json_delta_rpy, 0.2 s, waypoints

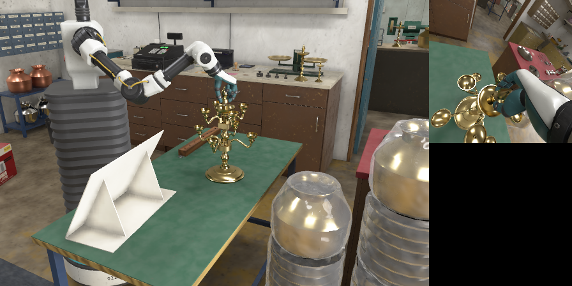R 563 -445 351, 0 9 -100, 97 22 2, 21, tips 14 27 124, 24 64 125, 6 63 125, -10 43 56, -22 42 51. Base. Camera 199 -1879 740, 20 91 -37, 98 -22 -1

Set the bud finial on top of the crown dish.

{"arm": {"position": {"x": 0.0, "y": -0.1, "z": -8.6}, "rotation": {"roll": 0.0, "pitch": -0.1, "yaw": 0.0}, "grip": 0.06, "thumb": {"thumb_x": 2.3, "thumb_y": 18.6, "thumb_z": -5.6}, "index": {"index_x": -2.1, "index_y": -11.7, "index_z": -3.8}, "middle": {"middle_x": -0.7, "middle_y": -8.3, "middle_z": -3.7}, "ring": {"ring_x": -0.1, "ring_y": 0.2, "ring_z": -0.4}, "little": {"little_x": 0.4, "little_y": 0.0, "little_z": 0.1}}, "base": {"forward": 0.1, "left": 0.0, "turn_left": 0.0}}
